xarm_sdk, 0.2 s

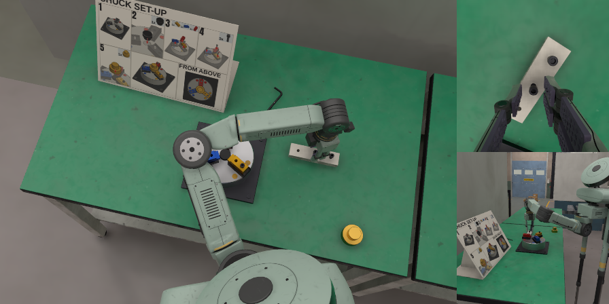R 575 -282 902, 0 0 -100, -99 -14 0, 32. Base. Camera 124 72 2256, 34 -7 -94, -16 -99 1
arm.set_servo_cartesian([575.2, -281.6, 902.0, 179.7, 0.0, -81.7])
arm.set_gripper_position(226)
base.move(0.0, 0.0, 0.0)

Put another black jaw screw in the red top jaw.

arm.set_servo_cartesian([575.2, -281.6, 902.9, 179.7, -0.1, -81.7])
arm.set_gripper_position(0)
base.move(-0.2, 0.0, 0.0)
